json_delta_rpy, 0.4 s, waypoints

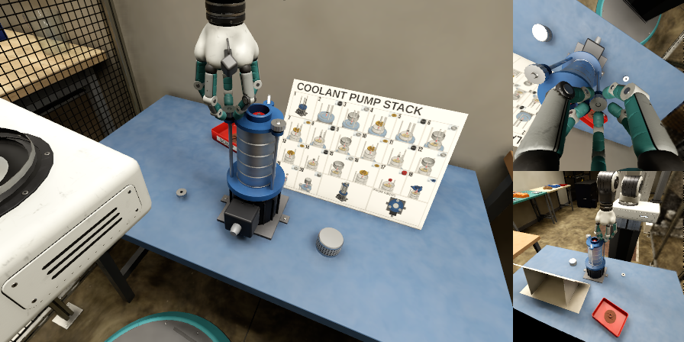R 425 -41 315, 0 0 -100, 32 95 0, 33, tips 0 -25 146, 23 -7 147, 14 19 147, -14 20 147, -23 -8 147. Base. Camera 34 -304 584, 66 33 -68, 48 -88 3

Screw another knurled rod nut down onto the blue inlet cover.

{"arm": {"position": {"x": 0.4, "y": 0.0, "z": -0.7}, "rotation": {"roll": 0.1, "pitch": -0.4, "yaw": 49.4}, "thumb": {"thumb_x": 0.0, "thumb_y": -0.1, "thumb_z": 0.0}, "index": {"index_x": -0.1, "index_y": 0.3, "index_z": -0.7}, "middle": {"middle_x": -0.1, "middle_y": -0.1, "middle_z": -0.1}, "ring": {"ring_x": 0.5, "ring_y": -0.6, "ring_z": -0.2}, "little": {"little_x": 0.0, "little_y": -0.1, "little_z": 0.1}}, "base": {"forward": -0.1, "left": -0.2, "turn_left": 0.0}}
